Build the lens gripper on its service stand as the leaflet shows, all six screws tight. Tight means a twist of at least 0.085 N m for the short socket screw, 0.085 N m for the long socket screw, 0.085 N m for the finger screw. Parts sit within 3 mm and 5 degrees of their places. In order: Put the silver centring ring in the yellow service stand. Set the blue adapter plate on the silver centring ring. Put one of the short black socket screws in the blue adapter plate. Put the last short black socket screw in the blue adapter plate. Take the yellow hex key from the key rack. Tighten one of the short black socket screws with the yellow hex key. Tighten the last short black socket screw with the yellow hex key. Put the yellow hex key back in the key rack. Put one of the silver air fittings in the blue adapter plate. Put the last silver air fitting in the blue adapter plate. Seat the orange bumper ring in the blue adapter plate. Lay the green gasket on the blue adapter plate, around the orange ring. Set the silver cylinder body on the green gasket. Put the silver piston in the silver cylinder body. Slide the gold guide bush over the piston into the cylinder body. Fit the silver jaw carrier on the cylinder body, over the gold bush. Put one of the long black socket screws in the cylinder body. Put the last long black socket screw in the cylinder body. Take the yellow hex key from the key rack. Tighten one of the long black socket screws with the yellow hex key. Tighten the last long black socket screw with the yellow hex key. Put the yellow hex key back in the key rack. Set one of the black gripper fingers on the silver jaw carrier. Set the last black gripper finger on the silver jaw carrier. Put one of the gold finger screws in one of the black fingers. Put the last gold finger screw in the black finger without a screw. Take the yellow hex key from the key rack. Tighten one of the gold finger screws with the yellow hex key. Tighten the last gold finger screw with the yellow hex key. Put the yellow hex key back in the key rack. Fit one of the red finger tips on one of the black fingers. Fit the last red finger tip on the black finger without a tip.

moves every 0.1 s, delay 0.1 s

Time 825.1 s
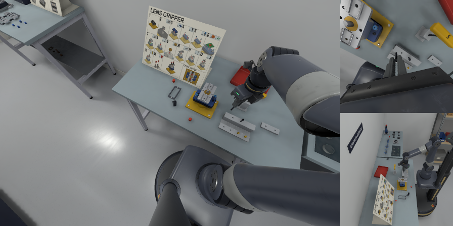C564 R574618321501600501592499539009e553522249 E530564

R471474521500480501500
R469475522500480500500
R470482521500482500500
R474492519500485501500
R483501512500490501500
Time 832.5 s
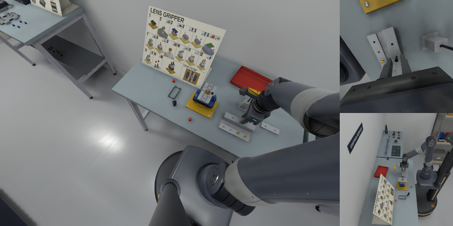C564 R591640311500600501550500586021e560523258 E530564

R501499500500500500493
hold
R500500499500500500497
R500500499
R500500500500500500497
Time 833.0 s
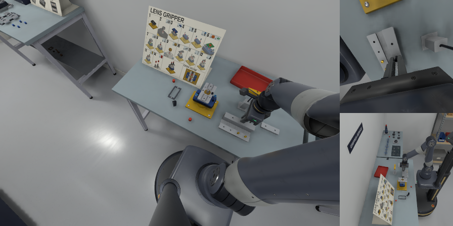C564 R591640311500600501550499586009e560523258 E530564

R500499500500500500497
R500493500500500500497
R501486500
R500479499
R498473500
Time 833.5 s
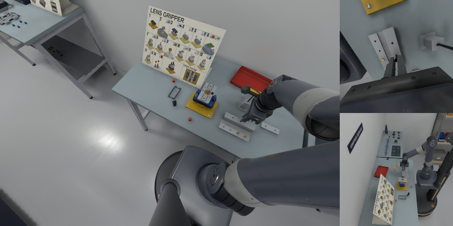C564 R591636311500600501550499586009e559523256 E530564

R489467508500502500500
R478464515500503500500
R468467522499504500500
R463471525499504501500
R461473526500504501500
